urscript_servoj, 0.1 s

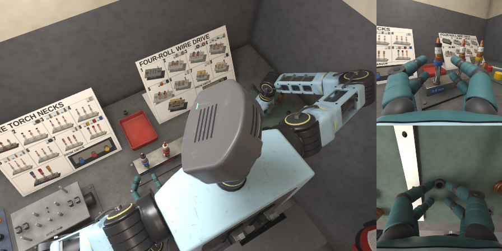R joints 54 84 -90 105 -105 56 -67, 353 -424 15, 0 0 -100, 4 -100 0, 21, tips 18 -18 131, 19 19 131, -19 18 131, -19 -18 131. L joints 29 55 -121 111 -101 -91 -140, 290 150 120, 90 -38 22, -39 -92 0, 42, tips 19 29 131, 19 -30 132, -19 -29 131, -19 29 131. Torso joints 781. Base. Camera -88 165 1079, 45 -23 -86, -49 -87 -2
servoj([0.9340, 1.4656, -1.5726, 1.8296, -1.8283, 0.9799, -1.1714]) # right
rq_move(207) # right
set_thumb([0.018, -0.018, 0.131]) # right
set_index([0.019, 0.019, 0.131]) # right
set_middle([-0.019, 0.018, 0.131]) # right
set_ring([-0.019, -0.018, 0.131]) # right
servoj([0.5087, 0.9618, -2.1049, 1.9385, -1.7652, -1.5961, -2.4509]) # left
rq_move(159) # left
set_thumb([0.019, 0.029, 0.131]) # left
set_index([0.019, -0.030, 0.132]) # left
set_middle([-0.019, -0.029, 0.131]) # left
set_ring([-0.019, 0.029, 0.131]) # left
set_torso([0.781])
set_base([0.000, 0.000, 0.0000])

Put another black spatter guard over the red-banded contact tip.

rq_move(224) # right
set_thumb([0.018, -0.014, 0.131]) # right
set_index([0.019, 0.016, 0.131]) # right
set_middle([-0.019, 0.013, 0.131]) # right
set_ring([-0.019, -0.014, 0.131]) # right
set_index([0.019, -0.029, 0.131]) # left
set_middle([-0.019, -0.028, 0.131]) # left
set_base([0.000, 0.000, -0.0003])
